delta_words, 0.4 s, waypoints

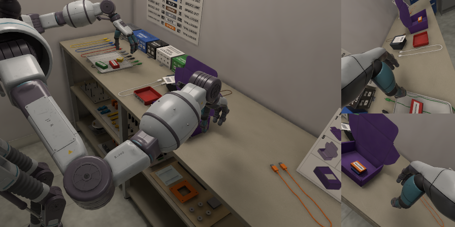R 196 666 899, 0 100 1, 68 -1 74, 60, tips 22 18 153, 29 98 155, 6 98 155. L -235 693 1657, 0 100 0, -92 1 40, 82, tips 21 -7 153, 30 -109 155, 6 -109 154. Base. Camera 1697, 3 57 82, 100 -6 0

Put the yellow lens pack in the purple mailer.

R right 0 tipaway 0t500500500i500499500m500500500 L left 49 down 8 away 98 ccw 6 open 1t500500500i500500500m500500500 B500500500
